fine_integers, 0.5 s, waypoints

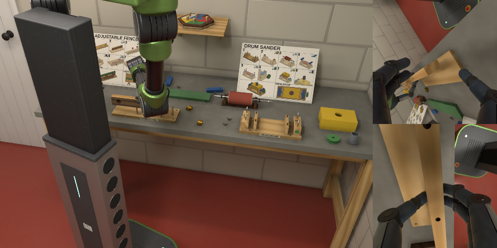R 442 134 112, -6 1 -100, -96 -29 6, 17, tips 0 -17 144, 12 17 146, -12 18 146. L 379 363 142, -16 -70 -70, 44 58 -68, 80, tips 0 49 145, 12 -48 146, -12 -48 146. Base. Camera -798 -833 1102, 70 40 -59, 49 -87 -1
44170,13360,11166,24953,-18523,-859,1712,0,-1673,14418,1151,1736,14630,-1151,1762,14649,37859,36260,14191,7482,27616,-12104,7986,0,4895,14518,1152,-4798,14636,-1151,-4803,14627,0,0,0

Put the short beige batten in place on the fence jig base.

44089,13419,10077,24957,-18511,-876,226,0,1327,12818,1151,-1056,13233,-1152,-1138,13150,37841,36263,14189,7483,27615,-12106,8023,0,4936,14499,1151,-4769,14591,-1151,-4847,14614,0,0,2
